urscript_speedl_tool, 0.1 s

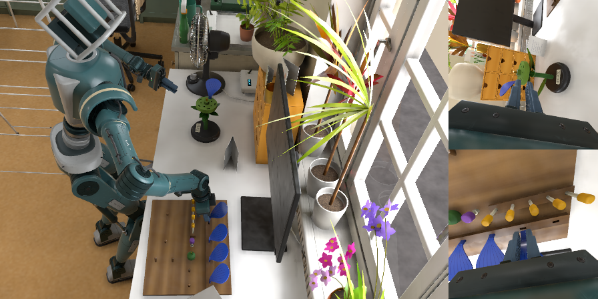R 7 1310 936, 17 99 1, -4 0 100, 13. L -158 1165 1511, 84 24 -48, -21 97 12, 11. Base. Camera 2111, 4 71 70, 100 -6 0

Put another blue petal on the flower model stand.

speedl(in_tool([-0.003, 0.000, -0.015, 0.00, 0.00, 0.00]), a=5) # right
rq_move(236) # right
speedl(in_tool([0.000, 0.000, 0.000, 0.00, 0.00, 0.00]), a=5) # left
rq_move(229) # left
set_base([0.000, 0.000, 0.00])
